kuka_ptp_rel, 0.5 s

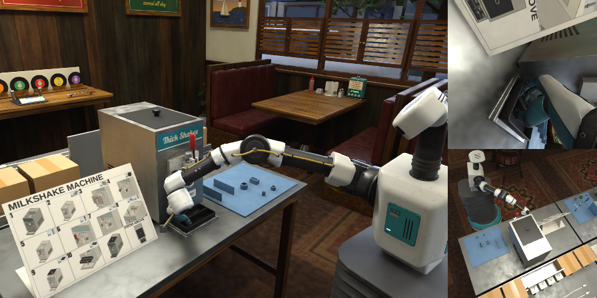R joints -57 134 51 -75 65 -120, 414 -653 21, -58 -10 -81, 21 -98 -3, 30, tips 15 25 124, 25 70 125, 4 70 125, -10 42 59, -22 40 55. Torso joints 217. Base. Camera 956 312 759, -56 -75 -36, -81 59 3

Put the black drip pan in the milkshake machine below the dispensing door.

PTP_REL {A1 1.06, A2 0.70, A3 -1.01, A4 0.66, A5 1.45, A6 -1.54}
GRIP(30.0)
SET_thumb({thumb_x -0.2, thumb_y 1.0, thumb_z 0.3})
SET_index({index_x -0.3, index_y -3.9, index_z 0.6})
SET_middle({middle_x 0.3, middle_y -1.1, middle_z -0.1})
SET_ring({ring_x 0.1, ring_y -0.5, ring_z 3.3})
SET_little({little_x -0.2, little_y -0.1, little_z 1.3})
